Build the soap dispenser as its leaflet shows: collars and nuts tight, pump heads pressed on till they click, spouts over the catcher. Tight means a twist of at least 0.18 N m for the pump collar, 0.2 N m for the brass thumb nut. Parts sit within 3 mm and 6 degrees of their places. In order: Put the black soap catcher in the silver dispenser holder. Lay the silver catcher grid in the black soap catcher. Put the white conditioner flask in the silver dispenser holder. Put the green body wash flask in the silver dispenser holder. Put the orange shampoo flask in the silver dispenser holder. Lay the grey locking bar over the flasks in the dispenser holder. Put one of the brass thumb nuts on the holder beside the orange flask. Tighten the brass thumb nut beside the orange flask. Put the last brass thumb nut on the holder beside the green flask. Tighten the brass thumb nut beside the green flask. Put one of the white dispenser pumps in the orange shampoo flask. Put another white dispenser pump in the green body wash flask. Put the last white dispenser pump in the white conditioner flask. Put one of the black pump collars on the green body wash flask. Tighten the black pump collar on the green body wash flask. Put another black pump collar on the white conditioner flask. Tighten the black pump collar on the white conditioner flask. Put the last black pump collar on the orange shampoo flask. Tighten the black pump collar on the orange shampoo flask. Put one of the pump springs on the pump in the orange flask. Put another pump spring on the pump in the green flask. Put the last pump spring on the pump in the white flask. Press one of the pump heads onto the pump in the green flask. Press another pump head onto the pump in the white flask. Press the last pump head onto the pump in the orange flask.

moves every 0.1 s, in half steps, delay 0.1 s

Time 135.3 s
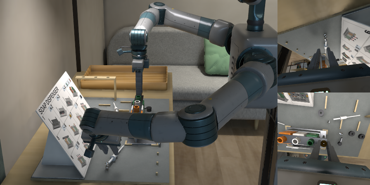C522 R495672677500600500521500598026e520593757 L470687574514576563402500522027e538622497

R501500502500650500500e500484494
R501500502500650500500
R501500502500648500500
R501500502500648500500e500480492
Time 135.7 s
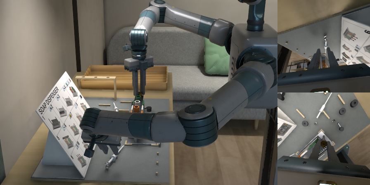C522 R495672677500600500592500540026e521589757 L470687574514576563402500522027e538622497

R501500502500650500500
R501500502500650500500
R501500502500650500500
R501500502500648500500e500482492
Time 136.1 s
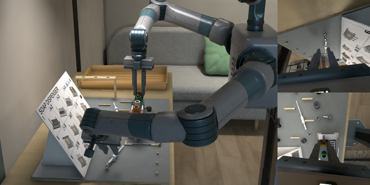C522 R495672677500600500595500467026e521587756 L470687574514576563402500522027e538622497

R501500502500650500500
R501500502500650500500
R501500502500650500500e501478490
R501500502500648500500
